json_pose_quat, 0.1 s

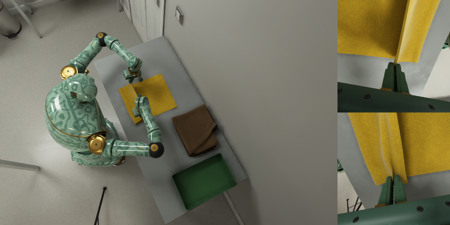R 428 -122 844, -8 0 -100, 100 -3 -8, 5. L 464 143 853, -26 1 -97, -97 3 26, 3. Base. Camera 312 -571 2224, 20 26 -94, 89 -45 6
{"right": {"position": [0.428, -0.122, 0.844], "rotation": [0.028, -0.717, -0.696, 0.030], "gripper": 0.005}, "left": {"position": [0.464, 0.143, 0.853], "rotation": [0.091, 0.689, -0.713, -0.092], "gripper": 0.003}, "base": [0.000, 0.000, 0.000]}

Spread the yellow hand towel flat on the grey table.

{"right": {"position": [0.439, -0.122, 0.835], "rotation": [0.033, -0.717, -0.695, 0.034], "gripper": 0.004}, "left": {"position": [0.480, 0.143, 0.839], "rotation": [0.106, 0.687, -0.711, -0.108], "gripper": 0.001}}
